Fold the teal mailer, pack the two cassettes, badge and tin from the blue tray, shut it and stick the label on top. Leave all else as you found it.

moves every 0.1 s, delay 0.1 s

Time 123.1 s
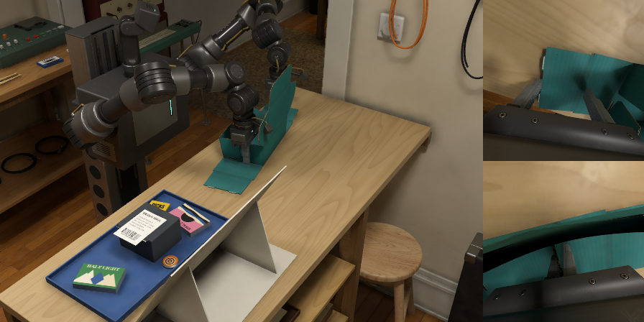C534 R505755627505600498460500408003e443675606 L532752704498600496461496408081e523675768

L501499497
hold
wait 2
L501498496
L500496496
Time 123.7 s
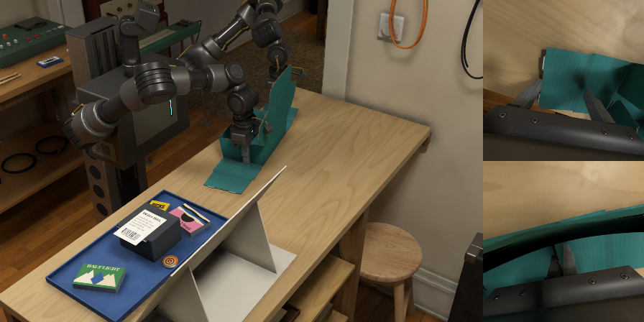C534 R505755627505600498460500408003e443675606 L532752704498600496461496408081e523675768

L500494495
L500493495
L501493494
L501493493
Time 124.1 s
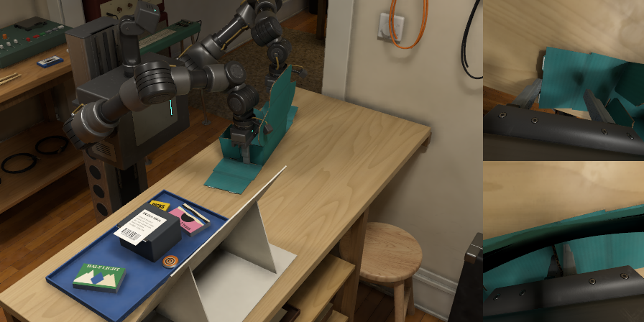C534 R505755627505600498460500408003e443675606 L532749704498600496461496408081e522673767

L500493493
L500492493
L500493492
L500494492
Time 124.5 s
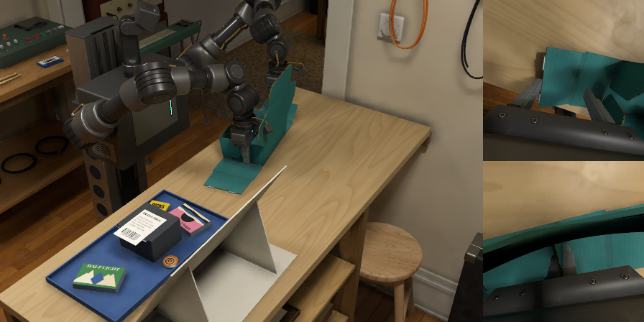C534 R505755627505600498460500408003e443675606 L532746703498600496461496408081e521672766

L499494492
L499494492e495495497
L499495491
L500496491
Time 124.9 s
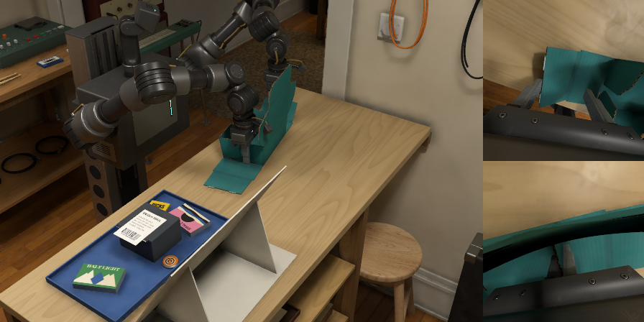C534 R505755627505600498460500408003e443675606 L531743701499600496461496408081e519669764

L500496491
L499496490
L499496490
L499498490
